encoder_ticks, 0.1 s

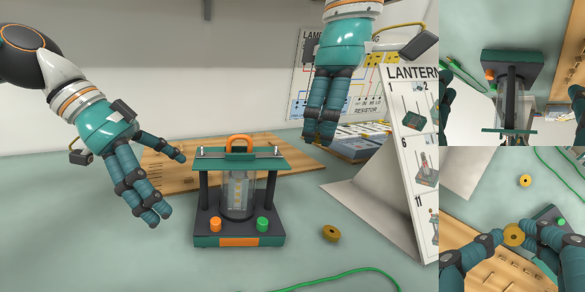R joints 102 77 -94 115 102 -75 -71, 406 -252 984, 0 0 -100, -61 79 0, 16, tips 0 -17 145, 12 16 146, -12 17 146. L joints 75 43 -71 87 -66 58 30, 450 -14 913, -18 -64 -75, 96 -27 0, 126, tips 0 75 145, 12 -74 146, -12 -74 146. Torso joints 487. Base. Head -16 24. Camera 197 -25 1078, 88 -25 -41, -27 -96 0
3206,2923,975,3360,3206,1199,1238,16,0,-17,145,12,16,146,-12,17,146,2905,2542,1244,3037,1301,2710,2393,126,0,75,145,12,-74,146,-12,-74,146,487,0,0,2048,1867,2321

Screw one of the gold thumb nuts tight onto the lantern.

3260,2917,978,3351,3249,1167,1196,1,0,-6,141,12,8,143,-12,7,143,2854,2515,1259,3000,1321,2687,2326,126,0,75,146,12,-74,147,-12,-74,147,486,0,0,2048,1868,2321
